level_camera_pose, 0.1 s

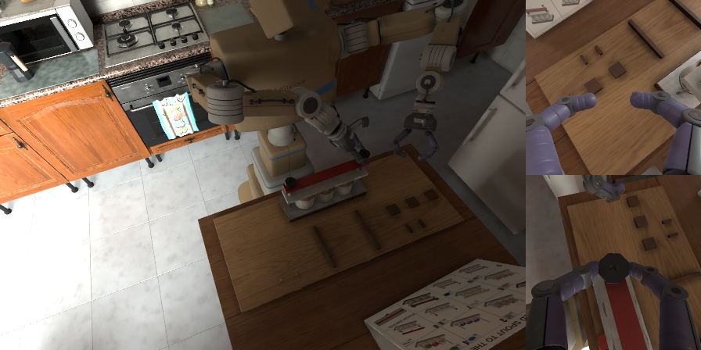R 268 756 592, 64 76 3, 4 0 -100, 27, tips 0 -22 145, 0 22 146. L 424 780 581, -15 76 -63, -97 0 24, 34, tips 0 26 130, 0 -25 131. Base. Camera 963, -6 82 57, 100 7 0
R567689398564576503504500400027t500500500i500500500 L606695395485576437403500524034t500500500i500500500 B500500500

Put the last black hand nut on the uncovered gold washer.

R567690398564576503504500400012t500523490i500466482 Li500499500
